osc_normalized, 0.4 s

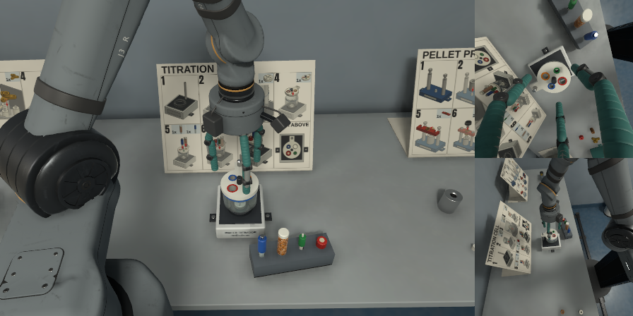R 457 -183 169, 0 0 -100, -97 -26 0, 97. Base. Camera -68 -196 702, 73 2 -69, 0 -100 -3

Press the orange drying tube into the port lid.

[-0.057, -0.044, 0.021, -0.001, -0.001, -0.241, 0.27, 0.000, 0.000, 0.000]
